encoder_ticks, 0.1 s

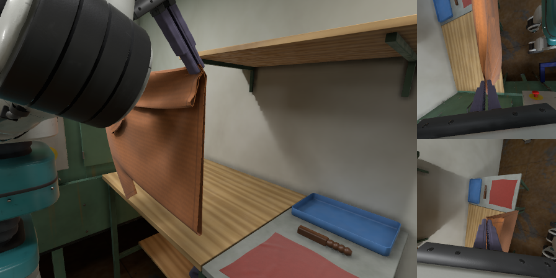R joints 130 80 -63 120 -75 115 -45, 343 -372 1306, 62 -2 -78, -78 2 -62, 4. L joints 159 54 -105 108 -57 103 -36, 361 251 1310, 37 -1 -93, -93 1 -37, 7. Torso joints 400. Base. Camera 60 -727 1257, 66 72 -21, 74 -67 3
3529,2954,1332,3416,1196,3357,1533,4,3854,2658,849,3278,1404,3222,1639,7,400,0,0,2048

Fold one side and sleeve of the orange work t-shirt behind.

3529,2955,1332,3417,1195,3357,1534,3,3855,2658,849,3279,1404,3222,1639,8,400,0,0,2048
